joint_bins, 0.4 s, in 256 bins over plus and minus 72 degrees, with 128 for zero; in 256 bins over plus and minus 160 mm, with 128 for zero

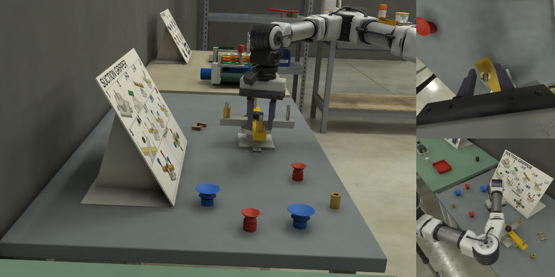R joints 48 94 -90 119 -87 88 -25, 658 82 96, 0 0 -100, 100 9 0, 42. Torso joints 625. Base. Camera 352 1271 452, 34 -89 -31, -93 -36 3

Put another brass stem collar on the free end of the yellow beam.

131 133 136 126 136 133 123 97 128 128 128 128
